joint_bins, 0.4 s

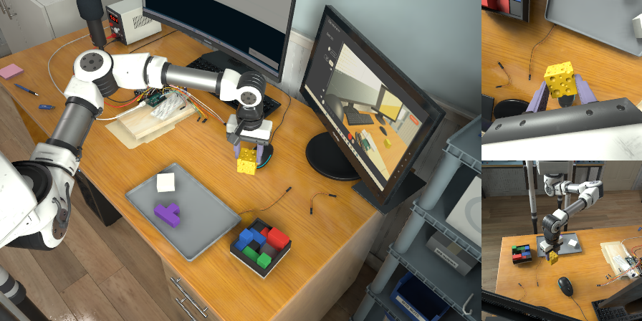R joints -37 110 93 95 71 86 -86, 757 -109 890, 1 0 -100, -48 88 0, 49. Torso joints 527. Base. Camera 183 -597 1661, 51 46 -73, 68 -73 2

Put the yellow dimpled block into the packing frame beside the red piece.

148 130 125 146 126 126 123 86 128 128 128 128
